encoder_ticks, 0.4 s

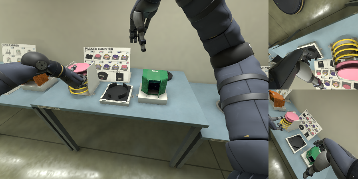R joints 110 32 -56 94 -104 115 -126, 509 -154 432, 0 0 -100, 100 0 0, 96, tips 15 -12 123, 21 106 124, 4 106 125, -13 107 122, -28 104 102. L joints 95 38 -84 86 -90 57 43, 696 113 233, 90 -35 -27, 38 30 87, 72, tips 15 12 123, 15 -105 124, 6 -43 74, -10 -40 66, -22 -39 60. Torso joints 656. Base. Head -17 38. Camera 133 -25 531, 75 -23 -62, -29 -96 0
3302,2414,1412,3115,867,3357,617,96,15,-12,123,21,106,124,4,106,125,-13,107,122,-28,104,102,3127,2486,1094,3029,1021,2701,2533,72,15,12,123,15,-105,124,6,-43,74,-10,-40,66,-22,-39,60,656,0,0,2048,1853,2481

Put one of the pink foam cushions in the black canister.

3302,2415,1412,3116,867,3358,617,96,15,-12,123,21,106,124,4,106,125,-13,107,122,-28,104,102,3149,2456,1058,2999,877,2826,2547,71,15,12,123,15,-106,124,6,-43,74,-10,-40,66,-21,-39,60,656,0,0,2048,1854,2481
